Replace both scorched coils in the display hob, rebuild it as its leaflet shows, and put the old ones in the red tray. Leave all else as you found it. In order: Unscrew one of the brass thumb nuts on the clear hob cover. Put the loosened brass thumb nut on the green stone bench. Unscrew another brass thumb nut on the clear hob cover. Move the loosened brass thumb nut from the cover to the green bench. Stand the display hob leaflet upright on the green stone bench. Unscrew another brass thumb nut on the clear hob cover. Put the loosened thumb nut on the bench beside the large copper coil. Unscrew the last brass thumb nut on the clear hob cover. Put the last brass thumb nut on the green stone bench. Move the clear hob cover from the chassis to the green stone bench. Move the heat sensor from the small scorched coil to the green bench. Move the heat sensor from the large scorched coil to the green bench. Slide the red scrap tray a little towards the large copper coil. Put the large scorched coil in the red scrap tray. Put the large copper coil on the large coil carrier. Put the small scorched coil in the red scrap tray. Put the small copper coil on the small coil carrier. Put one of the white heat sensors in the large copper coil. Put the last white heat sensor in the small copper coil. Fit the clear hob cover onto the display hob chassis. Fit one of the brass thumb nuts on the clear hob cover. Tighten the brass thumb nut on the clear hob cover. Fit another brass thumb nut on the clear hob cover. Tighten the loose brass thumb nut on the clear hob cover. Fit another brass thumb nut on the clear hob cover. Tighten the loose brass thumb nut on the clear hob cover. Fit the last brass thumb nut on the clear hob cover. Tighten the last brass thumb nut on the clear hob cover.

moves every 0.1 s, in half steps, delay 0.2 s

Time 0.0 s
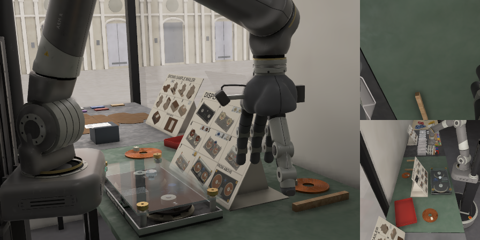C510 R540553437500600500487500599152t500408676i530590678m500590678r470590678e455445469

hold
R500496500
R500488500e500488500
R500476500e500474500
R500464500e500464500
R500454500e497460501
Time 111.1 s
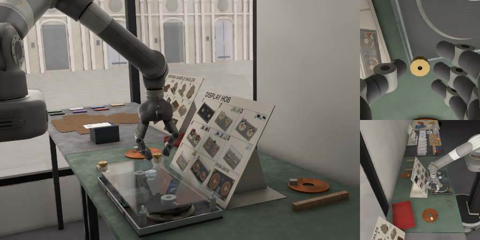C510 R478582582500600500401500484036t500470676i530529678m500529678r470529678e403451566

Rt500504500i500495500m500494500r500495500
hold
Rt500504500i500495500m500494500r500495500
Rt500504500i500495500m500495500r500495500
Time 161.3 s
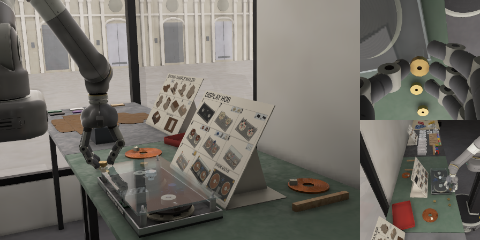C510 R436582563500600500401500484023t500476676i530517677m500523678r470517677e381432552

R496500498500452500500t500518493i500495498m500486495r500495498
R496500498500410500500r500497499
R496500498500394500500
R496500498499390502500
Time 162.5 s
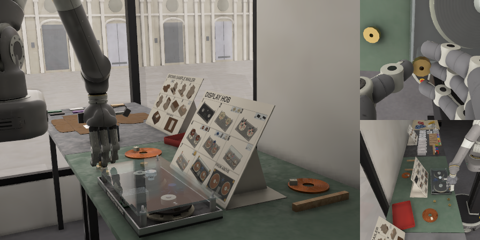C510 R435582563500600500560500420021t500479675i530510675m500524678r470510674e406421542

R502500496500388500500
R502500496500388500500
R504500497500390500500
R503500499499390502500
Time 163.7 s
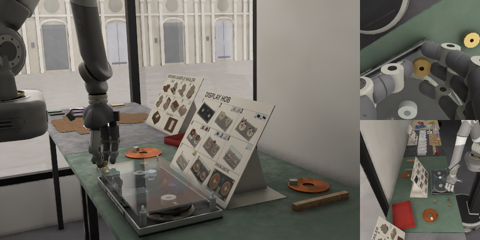C510 R436582562500600499495501600021t500479675i530510675m500524678r470510674e428420531

R498502504500388500500
R498502504502388501500
R496502503502388501500
R496502503500388500500
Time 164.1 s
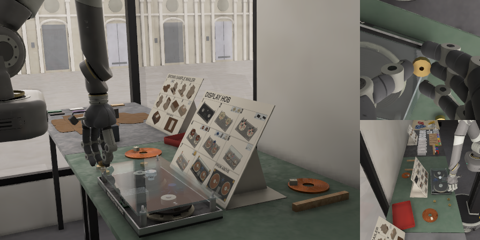C510 R436582562500600500421500562021t500479675i530510675m500524678r470510674e435421527

R495502502500388500500
R496502500499388502500i500499500m500483494
R496502500499388502500
R495502497500396500500
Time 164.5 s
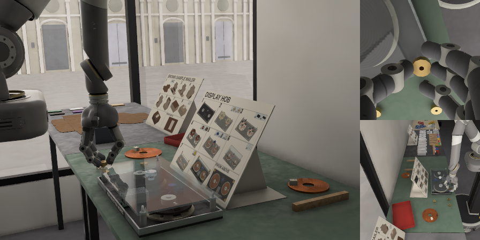C510 R436582563500600500402500482021t500479675i530510675m500524678r470510674e443423523

R495502497500436500500
R495502497499478502500
hold
hold
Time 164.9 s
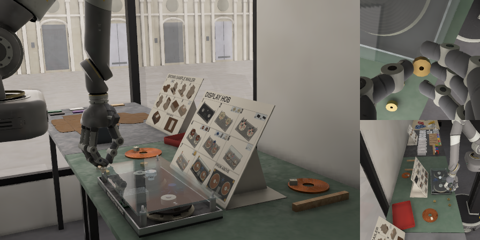C510 R436582563500600500423500437021t500479675i530509675m500524678r470510674e447424521

R500500500500500500500
hold
R498500499
hold
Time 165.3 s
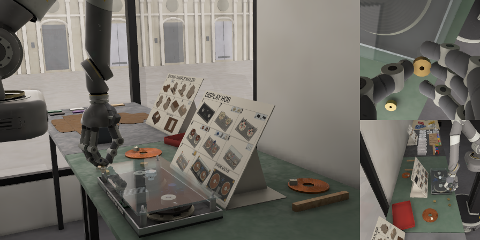C510 R436582563500600500423500437021t500480675i530509675m500524678r470510674e448425521

R500500500
hold
Rt500514495m500481494r500499500
hold
Rm500482494
R498500499t500507498m500491498
R495502496t500500499m500500501r500501500
R495502496500502500500t500499500i500502500m500502500r500502500
R495500496500504500500t500498499i500503500m500503499r500504500
R496500498500512500500t500498499i500505500m500504499r500505500
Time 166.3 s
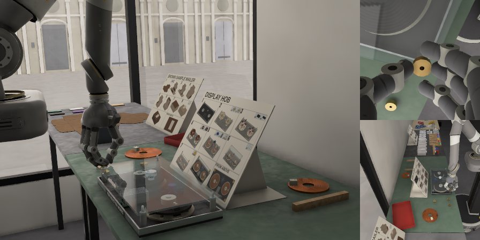C510 R436582563500600500422500437024t500478676i530509675m500525679r470510674e447424521

R498500499500524500500t500496500i500511502m500504500r500510502
R500500500500546500500t500496500i500512503m500501500r500511503
R500500500500572500500t500495501i500510503m500498500r500510503
R500500500500592500500t500498501i500506502
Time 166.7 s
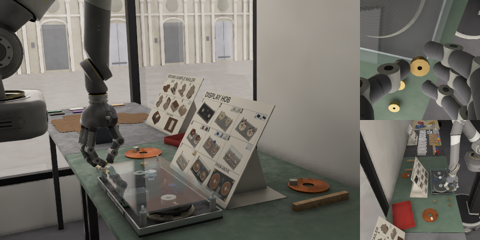C510 R436582563500600500414500449032t500474675i530517676m500529678r470517675e445424522

R500500500500606500500i500504501r500504501
R500500500498614499500t500501500
R500500500498614499500
R500500500500614500500
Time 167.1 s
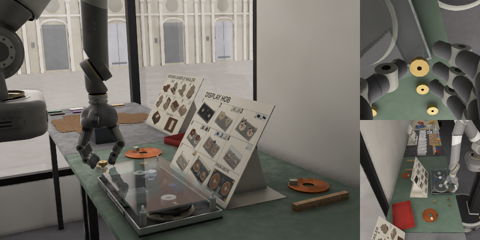C510 R436582563500600500402500521033t500471676i530525678m500527678r470525678e439422526

R500500500500614500500
R501500498500614500500
R500500500500614500500
R498500499500614500500
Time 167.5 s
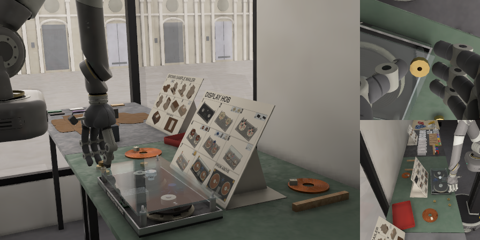C510 R436582563500600500454500589032t500471676i530526678m500527678r470526678e431420529

R500500500500614500500
R501500498498614499500
R500500500498614499500
R500500500501614498500
